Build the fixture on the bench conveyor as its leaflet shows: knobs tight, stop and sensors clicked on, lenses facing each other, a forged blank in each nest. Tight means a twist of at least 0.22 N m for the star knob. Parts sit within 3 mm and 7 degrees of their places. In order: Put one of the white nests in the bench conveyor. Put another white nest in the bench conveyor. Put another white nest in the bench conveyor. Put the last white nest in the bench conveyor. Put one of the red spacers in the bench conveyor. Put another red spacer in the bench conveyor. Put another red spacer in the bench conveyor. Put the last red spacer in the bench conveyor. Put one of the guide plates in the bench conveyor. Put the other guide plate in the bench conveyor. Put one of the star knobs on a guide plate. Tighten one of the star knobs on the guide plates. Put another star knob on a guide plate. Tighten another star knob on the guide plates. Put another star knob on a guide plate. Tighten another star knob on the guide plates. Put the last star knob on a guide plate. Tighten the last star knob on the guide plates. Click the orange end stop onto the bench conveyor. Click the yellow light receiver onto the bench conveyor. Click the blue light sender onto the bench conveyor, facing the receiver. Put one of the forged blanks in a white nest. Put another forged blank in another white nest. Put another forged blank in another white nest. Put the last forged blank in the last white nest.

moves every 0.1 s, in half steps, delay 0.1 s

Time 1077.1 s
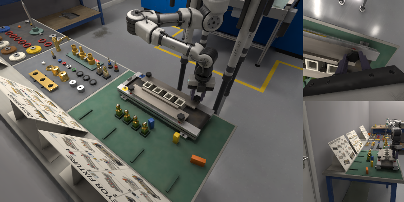C547 R557656399500600500597500475032e485587454

R500500500500608500500e498514501
R499500498500608500500e498514501
R499500498500610500500e500512500
R500500497500610500500
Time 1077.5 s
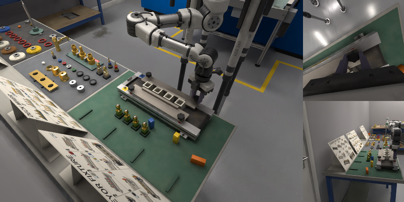C547 R557656400500600500549500413032e485589454

R502500499500608500500
R500500497500608500500
R499500498500610500500
R499500498500610500500
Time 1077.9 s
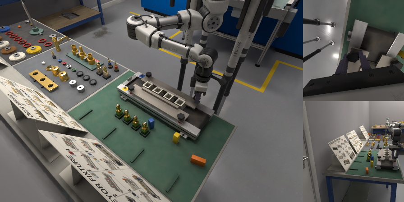C547 R557656400500600500471500404032e485592454

R499500498500608500500e501512502
R499500498500608500500e501510502
R499500498500610500500e501514502
R499500498500610500500e501518502
